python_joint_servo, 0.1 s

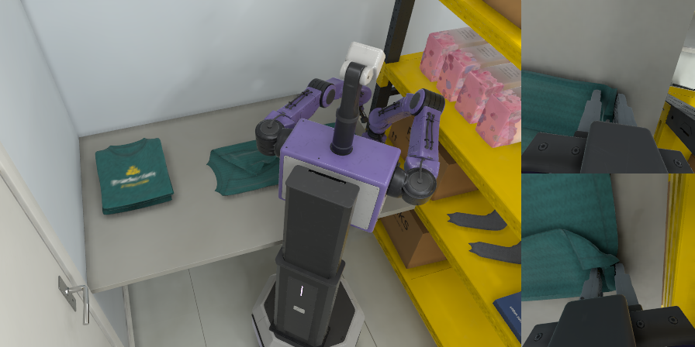R joints 115 -9 26 84 -12 -44 6, 491 -23 15, -7 8 -99, 69 -72 -10, 23. L joints 98 -13 9 43 -9 -65 91, 651 136 18, 11 24 -97, 69 -72 -10, 23. Torso joints 759. Base. Camera -931 -208 1423, 60 29 -75, 44 -90 0
right.servo_j([2.012, -0.151, 0.448, 1.458, -0.208, -0.768, 0.113])
right.gripper.move(0.023)
left.servo_j([1.714, -0.226, 0.157, 0.753, -0.165, -1.131, 1.580])
left.gripper.move(0.023)
torso.move(0.759)
base.move(0.000, 0.000, 0.000)

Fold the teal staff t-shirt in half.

right.servo_j([2.013, -0.160, 0.450, 1.461, -0.208, -0.762, 0.119])
right.gripper.move(0.018)
left.servo_j([1.729, -0.220, 0.155, 0.782, -0.170, -1.112, 1.575])
left.gripper.move(0.018)
